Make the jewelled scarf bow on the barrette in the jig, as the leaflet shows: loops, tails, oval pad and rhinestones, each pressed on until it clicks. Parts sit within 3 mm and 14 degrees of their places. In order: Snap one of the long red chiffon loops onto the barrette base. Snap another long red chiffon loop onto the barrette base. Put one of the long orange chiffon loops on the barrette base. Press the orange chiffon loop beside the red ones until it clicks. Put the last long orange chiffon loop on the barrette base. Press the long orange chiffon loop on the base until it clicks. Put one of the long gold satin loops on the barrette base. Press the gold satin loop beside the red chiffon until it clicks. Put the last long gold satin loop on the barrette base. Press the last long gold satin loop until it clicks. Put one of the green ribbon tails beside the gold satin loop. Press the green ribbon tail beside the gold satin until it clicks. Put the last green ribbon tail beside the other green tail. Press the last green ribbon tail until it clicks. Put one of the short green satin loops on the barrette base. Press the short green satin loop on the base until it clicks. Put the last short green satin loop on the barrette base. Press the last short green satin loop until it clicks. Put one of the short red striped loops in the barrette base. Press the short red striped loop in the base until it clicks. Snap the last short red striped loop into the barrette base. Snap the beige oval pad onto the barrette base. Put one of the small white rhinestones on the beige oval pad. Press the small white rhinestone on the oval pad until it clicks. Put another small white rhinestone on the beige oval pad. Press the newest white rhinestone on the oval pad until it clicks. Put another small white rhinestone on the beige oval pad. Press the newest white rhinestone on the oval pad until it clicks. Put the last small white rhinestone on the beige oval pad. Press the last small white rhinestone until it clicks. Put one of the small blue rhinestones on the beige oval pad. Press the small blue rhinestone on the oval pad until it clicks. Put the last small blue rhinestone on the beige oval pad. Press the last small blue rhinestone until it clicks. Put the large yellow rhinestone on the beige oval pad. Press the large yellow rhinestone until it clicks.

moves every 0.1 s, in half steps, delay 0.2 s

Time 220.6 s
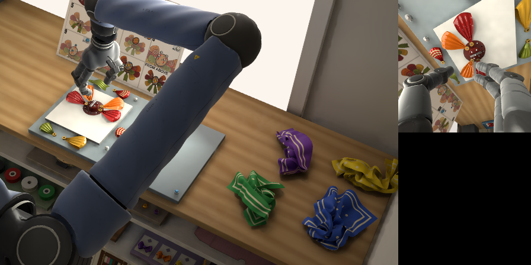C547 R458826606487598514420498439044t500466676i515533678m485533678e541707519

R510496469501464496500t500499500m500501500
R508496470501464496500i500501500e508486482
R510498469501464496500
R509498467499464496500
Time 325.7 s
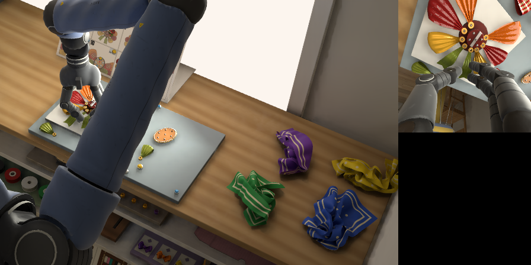C547 R452835582510598484599492507012t500483677i515518678m485517678e510691528

hold
hold
R496500499
hold
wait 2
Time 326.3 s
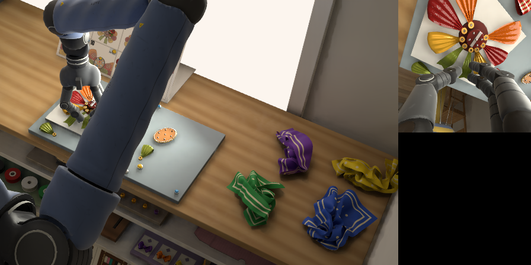C547 R452835582510598484599491507012t500483677i515518678m485517678e510691528

Rt500507497i500496499
hold
hold
hold
hold
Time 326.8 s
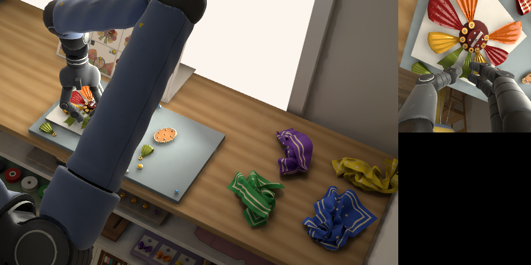C547 R452835582510598484599491507012t500484676i515519678m485518679e510691528

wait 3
R498500498
hold
R498500498
R498500498
hold
hold
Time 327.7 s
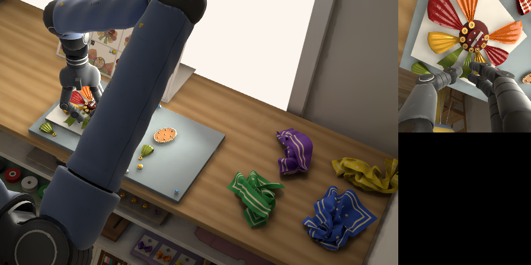C547 R452835582510598484599491507012t500484676i515519678m485518679e510691528

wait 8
R498500498
hold
R498500498
hold
hold
hold
hold
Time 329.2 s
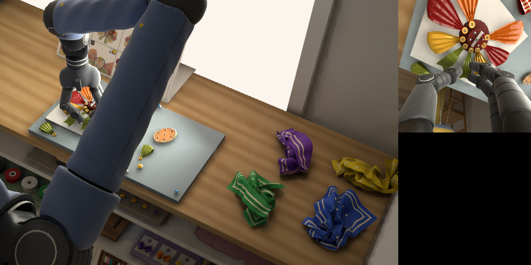C547 R452836582510598484599491507012t500484676i515519678m485518679e510691528

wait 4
Rt500498499i500499500m500501500
Ri500499500m500501500
Rt500498499i500500501m500499500
Rt500497500i500501500m500499500
Rt500495501
Rt500495501i500500499
